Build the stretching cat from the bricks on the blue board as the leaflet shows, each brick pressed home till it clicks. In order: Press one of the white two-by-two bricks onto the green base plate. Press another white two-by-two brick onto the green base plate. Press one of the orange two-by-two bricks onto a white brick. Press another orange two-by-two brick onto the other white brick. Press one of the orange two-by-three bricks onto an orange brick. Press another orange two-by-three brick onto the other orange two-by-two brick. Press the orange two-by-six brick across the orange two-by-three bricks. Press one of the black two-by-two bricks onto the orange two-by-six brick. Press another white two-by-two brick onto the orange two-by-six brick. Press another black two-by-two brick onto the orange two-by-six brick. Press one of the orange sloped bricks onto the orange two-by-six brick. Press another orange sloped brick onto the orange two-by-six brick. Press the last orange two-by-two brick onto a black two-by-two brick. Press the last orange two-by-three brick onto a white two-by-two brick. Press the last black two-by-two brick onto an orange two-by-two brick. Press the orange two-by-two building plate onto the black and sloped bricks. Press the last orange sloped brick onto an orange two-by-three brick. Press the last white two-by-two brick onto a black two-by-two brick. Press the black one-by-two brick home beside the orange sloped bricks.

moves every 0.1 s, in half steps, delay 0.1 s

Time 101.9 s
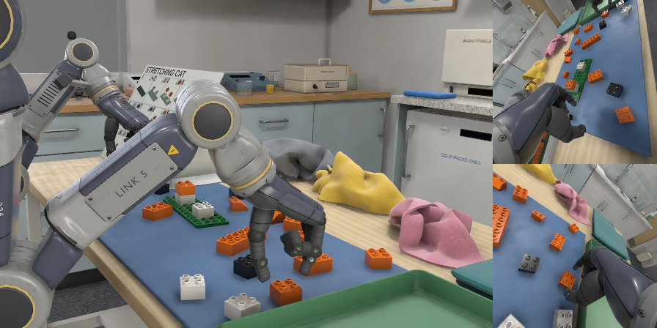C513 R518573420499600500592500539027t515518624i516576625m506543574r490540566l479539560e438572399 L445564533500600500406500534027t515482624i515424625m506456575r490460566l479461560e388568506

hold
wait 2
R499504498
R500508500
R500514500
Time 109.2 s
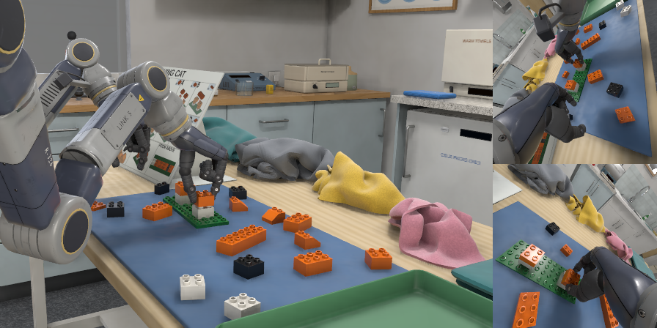C513 R486572502501600500590499544011t515528625i516563626m507545563r490542556l479542551e439562428 L445564533500600500406500534027t515482624i515424625m506456575r490460566l478460560e388568506

R499504498
R499504498
R499506498
hold
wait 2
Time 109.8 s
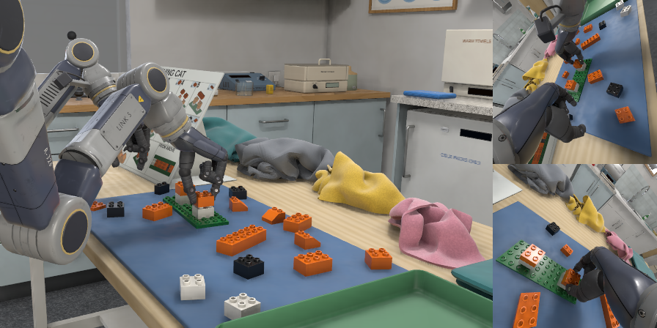C513 R486572502501600500590499544011t515528625i516563626m507545563r490542556l479542551e439562427 L445564533500600500406500534027t515482624i515424625m506456575r490460566l478460560e388568506

R499500498
hold
R499500498
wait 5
R499498498
hold
hold
hold
Rt502508498i501491498r500501500
Rt500503499i500497499
Rt500499500i500501500r500499500
Rt500498500i500502500r500499500
Rt500497500i500503500
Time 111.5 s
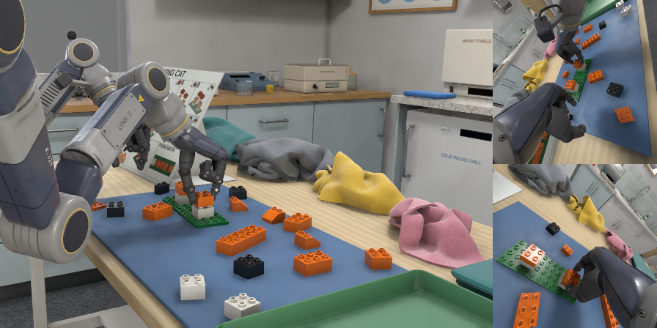C513 R486572502501600500590499544013t515526625i515565626m507545563r490542556l479542551e439562428 L445564533500600500406500534027t515482624i515424625m506456575r490460566l478460560e388568506

Rt500496500i500504500
Rt500493500i500509500m500499505r500498502l500500502
Rt500495500i500507500m500500506r500499506l500498505
Rm500500506r500499505l500499503
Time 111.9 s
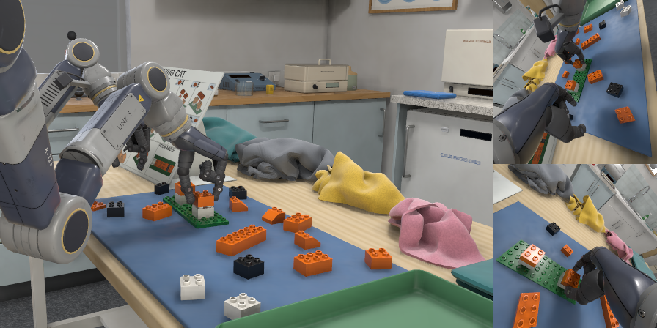C513 R486572502501600500590499544022t515521625i515572626m507544566r490540558l479542552e439562428 L445564533500600500406500534027t515482624i515424625m506456575r490460566l478460560e388568506

Rm499500506l500498505
Rr500500504l500499504
Rm500499503r500500504l500499504
Rt500501500r500500502
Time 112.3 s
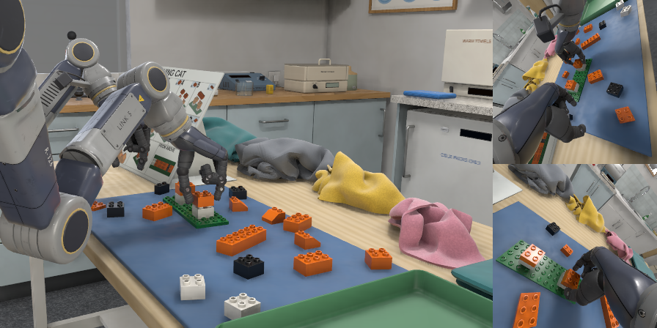C513 R486572502501600500590499544025t515519625i515574626m506544572r490540563l478540558e439562428 L445564533500600500406500534027t515482624i515424625m506456575r490460566l478460560e388568506

R499496498m500500501r500500502
R499494498
R499484498
R499474498501500502500
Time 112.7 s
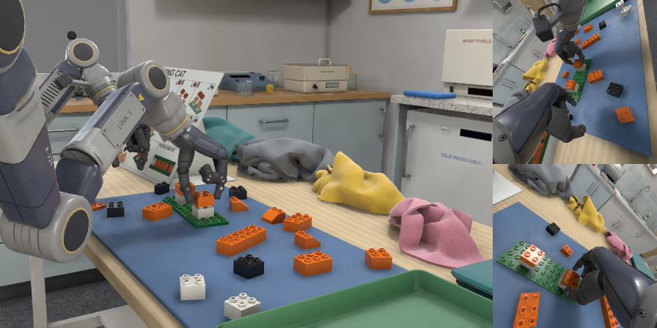C513 R486571502501600500590499544024t515520625i515574626m506543574r490540566l478539560e439562428 L445564533500600500406500534027t515482624i515424625m506456575r490460566l478460560e388568506

R499476498
R498482496501502502500
hold
R499496498
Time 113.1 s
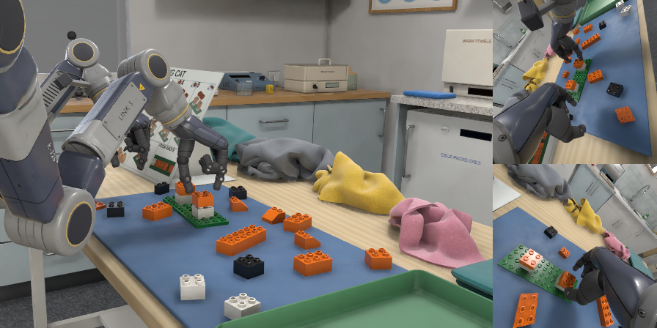C513 R486566502500600500590500544024t515520625i515574626m506543574r490540566l478539560e439561430 L445564533500600500406500534027t515482624i515424625m506456575r490460566l478460560e388568506

hold
hold
R499498498500498500500t500508500i500491500
Rt500506500i500493500
Rt500505500i500493500
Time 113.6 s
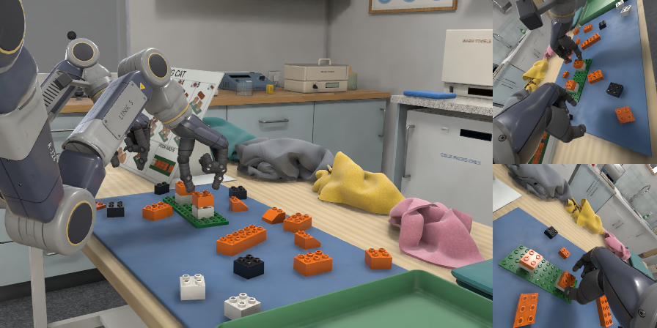C513 R485566502500600500590500544021t515522625i515572626m506543574r490540566l478539560e439560431 L445564533500600500406500534027t515482624i515424625m506456575r490460566l478460560e388568506

R498498496t500505500i500493500
Rt500505500i500493500
Rt500505500i500492500
Rt500505500i501494500
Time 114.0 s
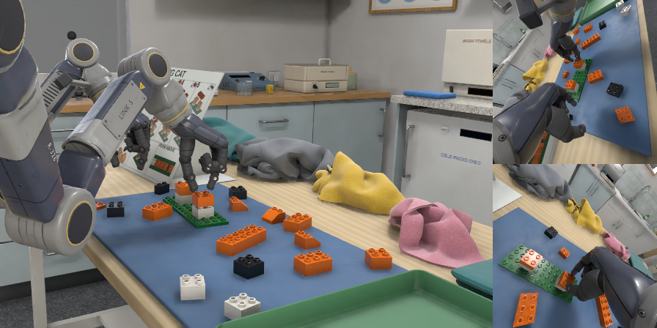C513 R485566502500600500590500544007t515530625i516561626m506544574r490540566l478539560e439560431 L445564533500600500406500534027t515482624i515424625m506456575r490460566l478460560e388568506

Rt500505499
Rt500505499i500498499
Rt500504499i500495498r500500499
Rt500501500i500500499
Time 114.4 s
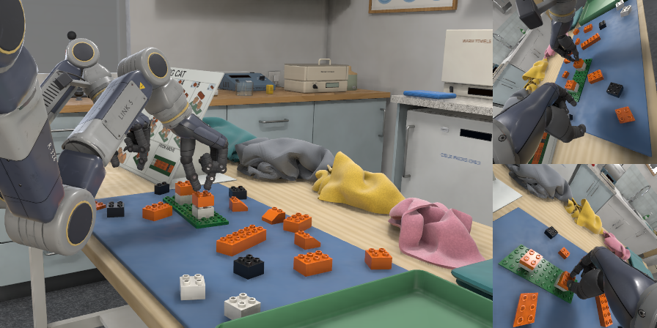C513 R485566502500600500590500544000t515536624i516556626m506544574r490540566l478539560e439560431 L445564533500600500406500534027t515482624i515424625m506456575r490460566l478460560e388568506

Rt500501500i500498500
Rt500505498i501495498m500500497r500501498l501500498
Rt500506498i501493498r500500497
R499500498t500499501i500504501m500500501r500500501l500500501
R499504498i499505502m500500502
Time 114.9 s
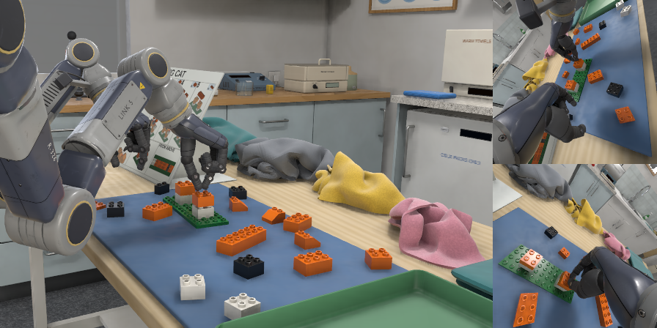C513 R485566502500600500590500544000t515539623i517551624m506544572r490541564l479539558e439560431 L445564533500600500406500534027t515482624i515424625m506456575r490460566l478460560e388568506

R499510498m500500502
R499512498
R498516496i500501500
R498516495
